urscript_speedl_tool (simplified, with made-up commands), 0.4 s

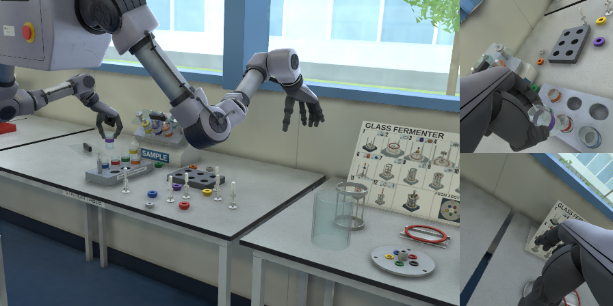R 212 321 1478, 0 100 0, 68 0 74, 96, tips 15 -12 123, 26 105 124, 5 106 125, -16 106 122, -40 102 103. L -452 466 1865, 0 100 0, -93 0 -36, 25, tips 15 -26 124, 22 -67 125, 5 -66 125, -12 -43 55, -28 -40 51. Base. Camera 1425, 1 27 96, 100 -3 0

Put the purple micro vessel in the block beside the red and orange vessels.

right: speedl(in_tool([0.000, 0.000, 0.000, 0.00, 0.00, 0.00]), a=5)
right: rq_move(0)
right: set_thumb([0.000, 0.000, 0.000])
right: set_index([0.000, 0.000, 0.000])
right: set_middle([0.000, 0.000, 0.000])
right: set_ring([0.000, 0.000, 0.000])
right: set_little([0.000, 0.000, 0.000])
left: speedl(in_tool([0.112, -0.106, 0.099, -0.01, 0.01, 0.49]), a=5)
left: rq_move(228)
left: set_thumb([0.000, 0.000, 0.000])
left: set_index([0.000, 0.000, 0.000])
left: set_middle([0.000, 0.000, 0.000])
left: set_ring([0.000, 0.000, 0.000])
left: set_little([0.000, 0.000, 0.000])
set_base([0.000, 0.000, 0.000])
